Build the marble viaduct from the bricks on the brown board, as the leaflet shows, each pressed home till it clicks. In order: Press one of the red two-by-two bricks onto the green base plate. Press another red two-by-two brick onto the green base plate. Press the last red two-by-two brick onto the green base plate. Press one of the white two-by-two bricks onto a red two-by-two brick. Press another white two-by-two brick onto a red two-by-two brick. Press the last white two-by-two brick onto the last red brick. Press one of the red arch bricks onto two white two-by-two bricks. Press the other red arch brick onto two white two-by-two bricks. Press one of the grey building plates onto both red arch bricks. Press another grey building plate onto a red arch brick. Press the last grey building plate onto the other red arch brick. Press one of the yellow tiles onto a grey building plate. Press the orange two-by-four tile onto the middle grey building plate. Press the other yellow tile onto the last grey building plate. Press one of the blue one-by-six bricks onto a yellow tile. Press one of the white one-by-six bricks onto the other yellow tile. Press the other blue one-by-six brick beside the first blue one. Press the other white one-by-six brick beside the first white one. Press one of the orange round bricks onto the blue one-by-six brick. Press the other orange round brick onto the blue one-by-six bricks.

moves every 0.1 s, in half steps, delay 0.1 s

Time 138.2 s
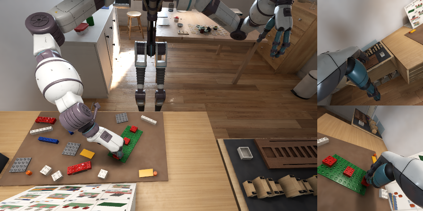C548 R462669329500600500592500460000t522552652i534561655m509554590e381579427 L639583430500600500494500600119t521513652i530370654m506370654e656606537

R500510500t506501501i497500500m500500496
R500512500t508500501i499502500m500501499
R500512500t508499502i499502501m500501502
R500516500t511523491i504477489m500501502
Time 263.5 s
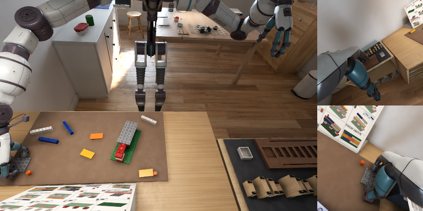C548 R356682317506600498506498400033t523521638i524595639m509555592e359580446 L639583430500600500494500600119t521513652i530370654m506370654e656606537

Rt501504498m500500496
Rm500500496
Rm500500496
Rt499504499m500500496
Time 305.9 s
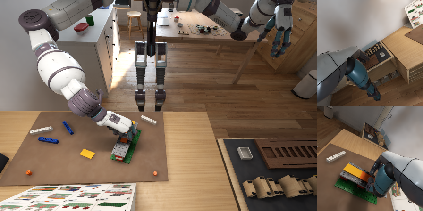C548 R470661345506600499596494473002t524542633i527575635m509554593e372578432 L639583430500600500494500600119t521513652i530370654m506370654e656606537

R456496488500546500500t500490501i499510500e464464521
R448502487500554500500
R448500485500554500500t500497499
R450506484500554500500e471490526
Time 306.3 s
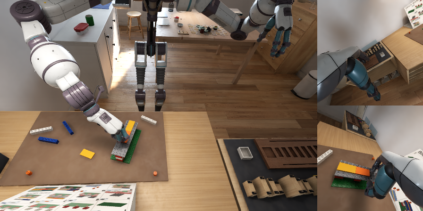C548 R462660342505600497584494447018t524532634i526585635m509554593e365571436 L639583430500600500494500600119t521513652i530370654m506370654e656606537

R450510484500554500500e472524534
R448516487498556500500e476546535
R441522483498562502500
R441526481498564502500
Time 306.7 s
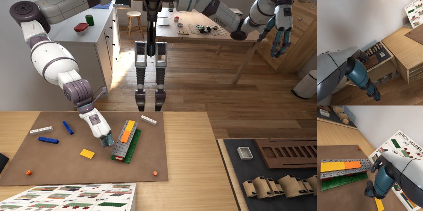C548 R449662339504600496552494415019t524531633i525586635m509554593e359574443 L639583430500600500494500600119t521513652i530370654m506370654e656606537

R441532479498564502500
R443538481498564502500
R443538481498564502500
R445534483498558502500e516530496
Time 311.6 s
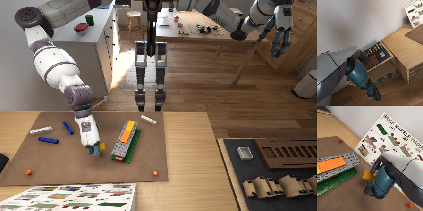C548 R443664331501600495533495406013t525534633i526580636m509554586e361580443 L639583430500600500494500600119t521513652i530370654m506370654e656606537

R546480498502444498500e520466469
R546484498502446498500
R546488498502446498500
R548494498502446498500
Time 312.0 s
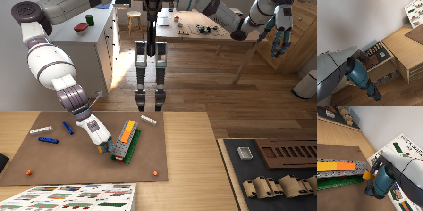C548 R453660331503600496569495428013t525534633i526580636m509554586e365573437 L639583430500600500494500600119t521513652i530370654m506370654e656606537

R550496498502444498500
R548500500502446500500t499501500
R542504501500454500500
R532508498500466500500e541518475
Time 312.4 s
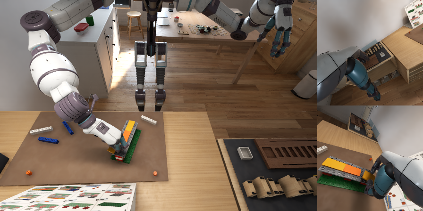C548 R463659331505600498592495460013t524534633i526580636m509554586e374579431 L639583430500600500494500600119t521513652i530370654m506370654e656606537

R520514499500476500500e532512482
R510514501500486500500
R502510500
R500508500
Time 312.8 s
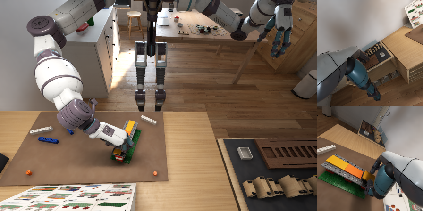C548 R467662331505600498597495475013t524534634i526580636m509554586e381582427 L639583430500600500494500600119t521513652i530370654m506370654e656606537

hold
R500502500
R500502500
hold
hold
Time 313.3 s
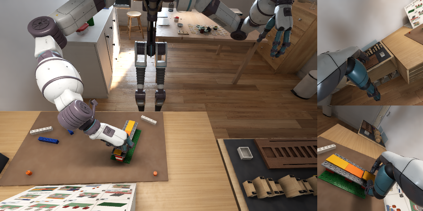C548 R467663331505600499597495475013t524534634i526580636m509554586e381583427 L639583430500600500494500600119t521513652i530370654m506370654e656606537

hold
R502504498506500501500
R501508496510498503500
R503508496
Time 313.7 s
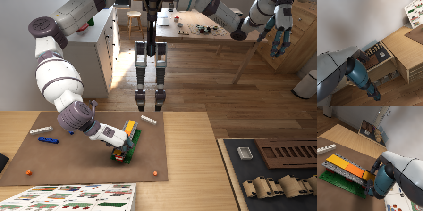C548 R467663331505600501597496475013t524534634i526580636m509554586e382583427 L639583430500600500494500600119t521513652i530370654m506370654e656606537

R502506498502500502500
R500504500
hold
R498504502
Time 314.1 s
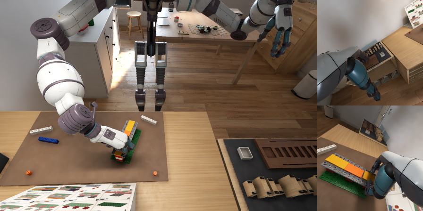C548 R468664330504600503597497475013t524534634i526580636m509554586e385584425 L639583430500600500494500600119t521513652i530370654m506370654e656606537

R500504502
R500502502
R501502504
R501504504
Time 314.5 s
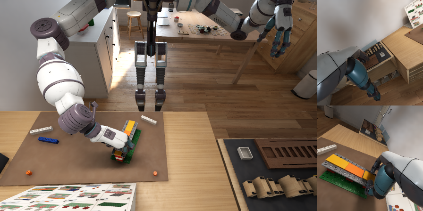C548 R468665331504600503597497475013t524534634i526580635m509554586e385584426 L639583430500600500494500600119t521513652i530370654m506370654e656606537

R502506502
hold
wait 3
R500502500
R500502500500504500500
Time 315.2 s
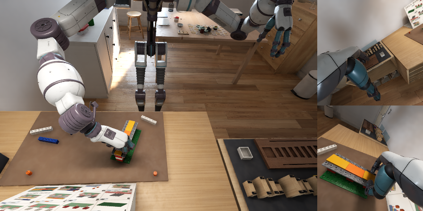C548 R468665331503600503597497475013t524534633i526580635m509554586e385584426 L639583430500600500494500600119t521513652i530370654m506370654e656606537

R502502500500508500500
hold
hold
R500504500
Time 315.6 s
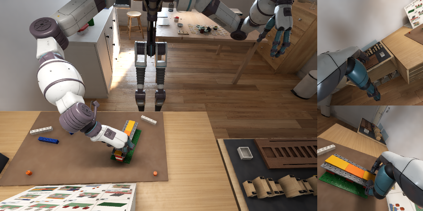C548 R468665331504600503596498471013t523534633i526580635m509554586e384583426 L639583430500600500494500600119t521513652i530370654m506370654e656606537

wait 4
R500502500i500499500
R500500500t500499500i500499500
R500498500i500501500
R500496500
R500494498t500499500i500502500
R500490498t500497500i499505500m500500502
R500488500m500500505
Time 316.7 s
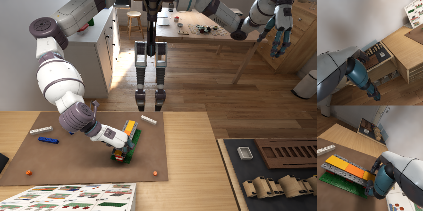C548 R468664331504600503596498471015t523533633i526581636m509554586e383583426 L639583430500600500494500600119t521513652i530370654m506370654e656606537

R500488500t501498500m500500506
Rt501500500
hold
Rm500500501
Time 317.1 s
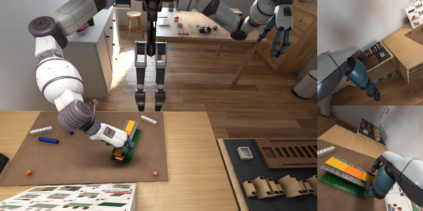C548 R468662331504600503596497471019t524530633i525586636m509554591e383582426 L639583430500600500494500600119t521513652i530370654m506370654e656606537

Rm500500501
Rt500502500i500498500
Rt500505500i501494500
R500502500498500498500t500509500i501491500
Rt500510500i501490500
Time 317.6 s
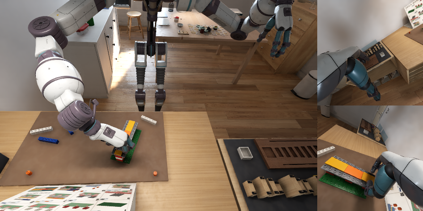C548 R468662331504600503596497471014t524534633i526582636m509554593e383582426 L639583430500600500494500600119t521513652i530370654m506370654e656606537

R498504500498500498500t500508500i501494500
Rt500505500i501494500
R500504498498502498500t500504500
R500502498496500499500t500497498i501495498m500500499
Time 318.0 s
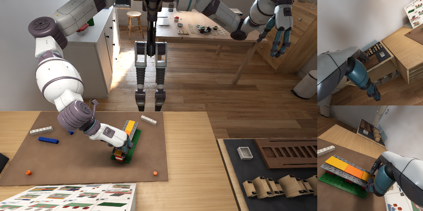C548 R468662331505600502596496471000t524543634i527573636m509554593e382583427 L639583430500600500494500600119t521513652i530370654m506370654e656606537

R498504500t500497500i500499500m500500501
R498502500498500498500t500501500
R500504498t500503499i500498499m499500500e496496501
R500510498498500500500t501508497i501493497m500500496e500498500
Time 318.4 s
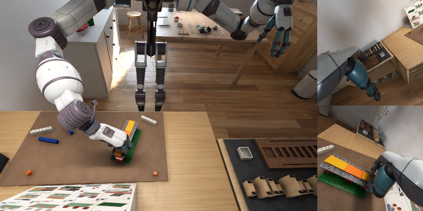C548 R467663330506600499596494471000t524543633i527571636m509554593e381584428 L639583430500600500494500600119t521513652i530370654m506370654e656606537

R500514500t500502500i500501500m500500499
R502516500m500500501
R500522500t499498502
R500526500t499498503i499504503
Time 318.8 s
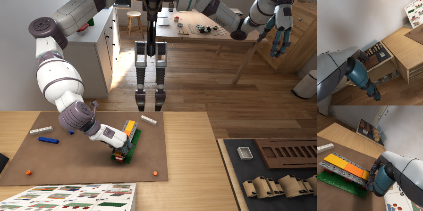C548 R467664330506600498596494471000t525547631i528568633m508554592e382584428 L639583430500600500494500600119t521513652i530370654m506370654e656606537

R500530500t499497503i499505503
R500528500t499497504i499505504
Rt499496504
Ri498506504
Rt498495505i498506505
R502524500i498507505
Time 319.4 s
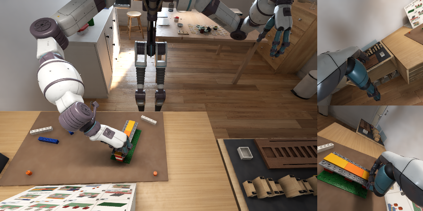C548 R467665330506600498596494471000t525548631i528569633m508554593e382585427 L639583431500600500494500600119t521513652i530370654m506370654e656606537

R502512500t498494505
R502500500500500500500t498494505i498508505
R500484500t499494505i498507505
R498468498t499495503e490478499
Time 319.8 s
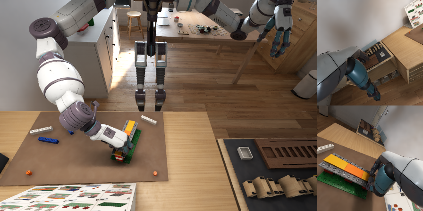C548 R468664330506600499596494471000t523545635i526573637m508554593e382585427 L639583430500600500494500600119t521513652i530370654m506370654e656606537

R498452498t501499500i500499500e490470499
R500450502t501503497i501496497e492472499
R500470502t501504497i501495497e494486501
Ri501496497
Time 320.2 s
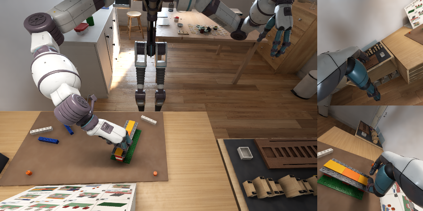C548 R467655330506600498596494471000t524543635i526574637m508554593e380579428 L639583430500600500494500600119t521513652i530370654m506370654e656606537

hold
Ri500499499
hold
hold
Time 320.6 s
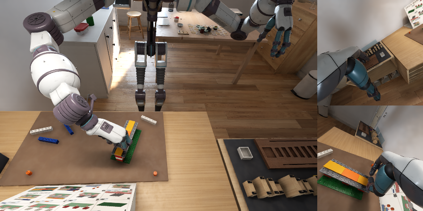C548 R467655330506600498596494471000t524545634i527571635m508554593e379579428 L639583430500600500494500600119t521513652i530370654m506370654e656606537

R500502502
hold
R500504502
hold
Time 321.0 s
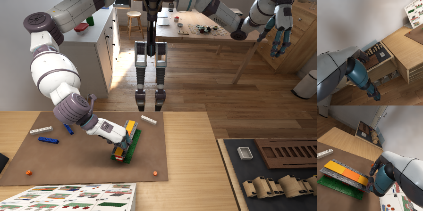C548 R467655330506600498596494471000t524546634i527571635m508554593e379579428 L639583430500600500494500600119t521513652i530370654m506370654e656606537

hold
R500500500
Rt500499501i499502503
Rt500490509i497514513
Rt500468519i495535519
Rt497455518i495549514
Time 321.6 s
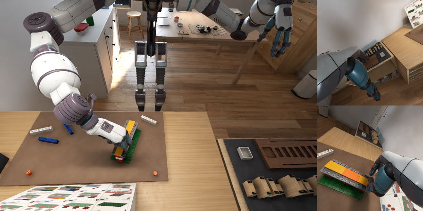C548 R467655330506600498596494471001t524543636i526575641m508554593e379579428 L639583430500600500494500600119t521513652i530370654m506370654e656606537

Rt497457509i498541504
Rt500471501
Rt500485498i501508498
Rt500492498
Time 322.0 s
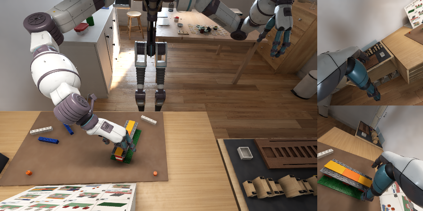C548 R467655330506600498596494471076t522494654i521626654m508554593e379579428 L639583430500600500494500600119t521513652i530370654m506370654e656606537

hold
hold
hold
R485502508500494500500t500509502i500496501
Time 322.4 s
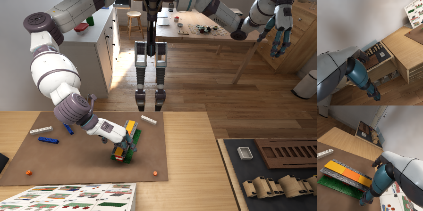C548 R467655330506600498596494471085t522486652i522629653m508554593e379579428 L639583430500600500494500600119t521513652i530370654m506370654e656606537

R466502517500486502500t499513502i499493502
R441504528500478502500t499515501i499491501
R424504536502470502500t500512500i500492500e471500522
R407508544502462502500t500510500i500492499e467498524
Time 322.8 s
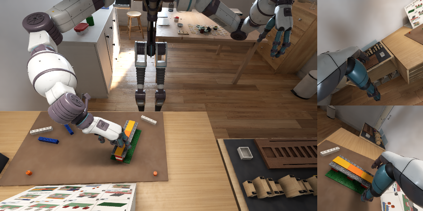C548 R461655333505600499598495480068t521498654i521620656m508554593e376580430 L639583430500600500494500600119t521513652i530370654m506370654e656606537

R399508547502458502500t500510500e467498526
R394512550502458504500t500510500i500496499e469500526
R396514550502460504500t500511500i500494500e473500524
R398520550502460504500t500510500i500491500e477500523
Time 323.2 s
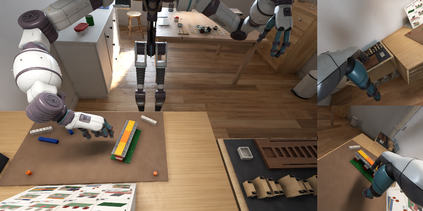C548 R440657343504600500599496509051t521511653i521611655m508554593e368580436 L639583430500600500494500600119t521513652i530370654m506370654e656606537

R396526552502458504500t500509500i500489500e479500521
R396526550502458504500t500508500i500489500e480498519
R395526548501458504500t500508500i500489500e482498516
R399524545501460504500t500508500i501489500e484496516
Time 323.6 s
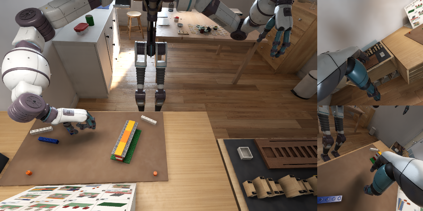C548 R418661354502600500592498539034t521522653i521599655m508554593e362580442 L639583430500600500494500600119t521513652i530370654m506370654e656606537

R405524545501462504500t500509500i501489500e484496516
R417524541502466504500t500509500i501489500
R430524535502470504500t500509500i501489500
R452524522501480504500t500502499i500495499
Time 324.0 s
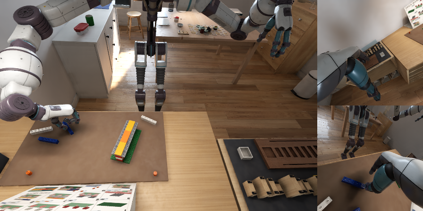C548 R398666363501600500578499562017t521532654i523586655m508554593e358579446 L639583430500600500494500600119t521513652i530370654m506370654e656606537

R473526512501488504500t501511497i502488497m500500497
R489520506t500501500i500498500m500500501
R498512502t500504499i500496499m500500499
R500506500t501510497i502490497m500500497
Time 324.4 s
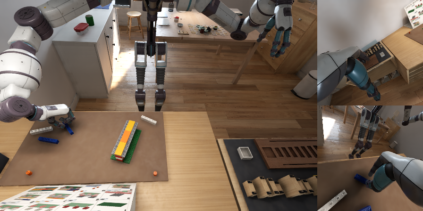C548 R391671367500600500571500570003t522541652i524575653m508554591e358581447 L639583430500600500494500600119t521513652i530370654m506370654e656606537

R500504500t500498501i500502501m500500501
Rt500502500i500498500m501500500
Rt499493502i498508502m500500503
Ri499504501
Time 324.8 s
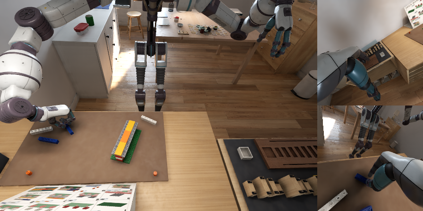C548 R391672367499600500571500570001t522542652i524574654m509554592e358581447 L639583430500600500494500600119t521513652i530370654m506370654e656606537

hold
hold
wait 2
R500500498
hold
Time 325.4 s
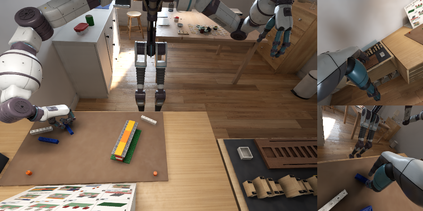C548 R391672367499600500571501570007t521539653i523578655m508554593e358581447 L639583430500600500494500600119t521513652i530370654m506370654e656606537

hold
hold
R498510500
R498520500
R498524500
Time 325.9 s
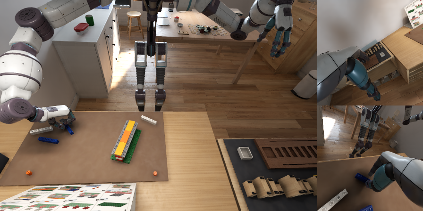C548 R391673367499600500571500570007t521539653i523578655m508554593e359581446 L639583430500600500494500600119t521513652i530370654m506370654e656606537

R500518498
R500510498
R500504500
hold
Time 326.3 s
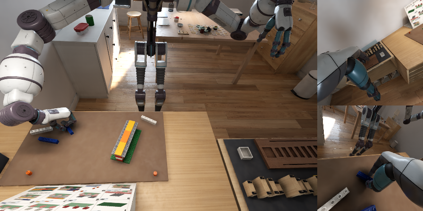C548 R390677366499600500571500570007t521539653i523578655m508554593e360583446 L639583430500600500494500600119t521513652i530370654m506370654e656606537

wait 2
Rt500502500i500497500
Rt500504500i500496500
Ri501495500
Rt500504500i501495500
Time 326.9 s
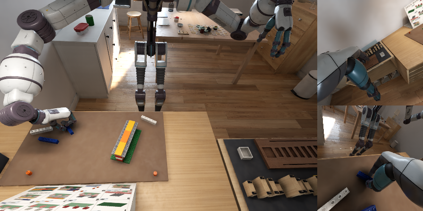C548 R390677366499600500571501570004t521540653i524576655m508554593e360583446 L639583430500600500494500600119t521513652i530370654m506370654e656606537

Rt500501499i500497499m500500499
Rt501504499i501495498m500500496
R500502500
Rt501506499i501495499m500500496
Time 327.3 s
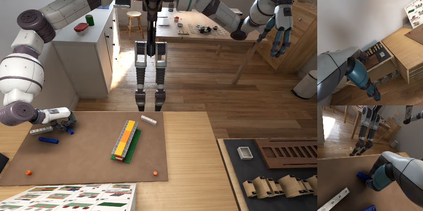C548 R390677367499600500571501570003t521541653i524573655m508554592e360583446 L639583430500600500494500600119t521513652i530370654m506370654e656606537

Rm500500496
Rm500500496
Rm500500496
R504490499
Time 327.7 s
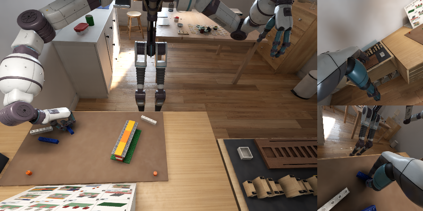C548 R390677367499600500571501570002t522541653i524573655m508554587e360583446 L639583430500600500494500600119t521513652i530370654m506370654e656606537

R508474499500502500500m500501497e490482501
R530460496500510500500e488478504
R562458494500520500500e491484505
R589462488500528500500e496490502
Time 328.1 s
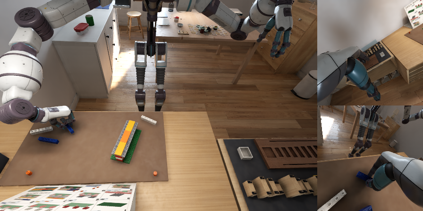C548 R393672366499600500573501568003t522541653i524573655m508555583e358581446 L639583430500600500494500600119t521513652i530370654m506370654e656606537

R603470489500534500500e498494500
R607474488500536500500e498498500
R609472488498536498500e500498498
R609472488498536498500e503498496
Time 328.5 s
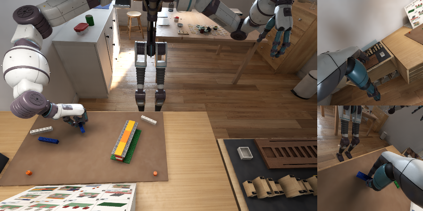C548 R414665364497600500587502549003t522542653i524573655m508555582e358579446 L639583430500600500494500600119t521513652i530370654m506370654e656606537

R609470486498538498500e507496491
R607474486500538498500e511496489
R607474486500536498500e514496484
R607474486498536498500e516494482
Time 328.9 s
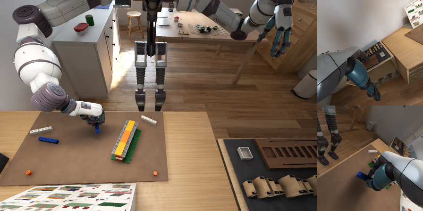C548 R434660361497600500596503527003t522542653i524573655m508555582e360578444 L639583430500600500494500600119t521513652i530370654m506370654e656606537

R609476488498536500500e519494477
R609478488498536500500e525494475
R609486488498536498500e530494470
R599492487498532498500e532494470
